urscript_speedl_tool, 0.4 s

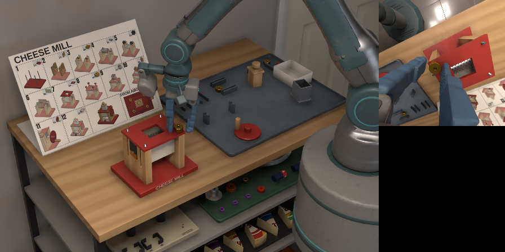R -37 1010 1383, -6 100 1, -99 -6 9, 35. Base. Camera 1165, 0 59 81, 100 -1 0

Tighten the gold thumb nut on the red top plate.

speedl(in_tool([0.011, -0.001, 0.002, 0.03, 0.04, -0.66]), a=5)
rq_move(157)
set_base([0.000, 0.000, 0.000])
